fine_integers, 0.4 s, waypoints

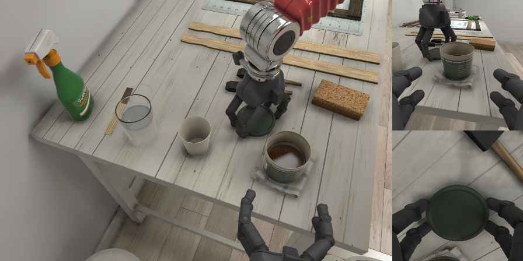R 557 -207 14, 0 0 -100, -60 -80 0, 76, tips 19 -46 146, 18 46 146, -18 45 146, -18 -46 146. L 457 4 68, 13 -96 -26, -99 -14 0, 98, tips 18 57 146, 18 -57 147, -18 -57 147, -18 57 147. Camera 495 198 561, 27 -50 -82, -93 -37 -8
55664,-20677,1441,29801,-9923,-30,7589,1948,-4620,14600,1842,4569,14630,-1842,4543,14640,-1842,-4608,14623,45659,359,6752,15133,-13178,11623,9782,1843,5687,14648,1842,-5695,14659,-1842,-5711,14673,-1842,5720,14652

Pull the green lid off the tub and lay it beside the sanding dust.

55634,-20696,1211,29811,-9936,-24,8220,1962,-5024,14603,1842,4979,14640,-1842,4954,14649,-1842,-5001,14660,45701,348,6737,15138,-13180,11620,9812,1843,5741,14663,1842,-5703,14651,-1842,-5752,14695,-1842,5638,14649
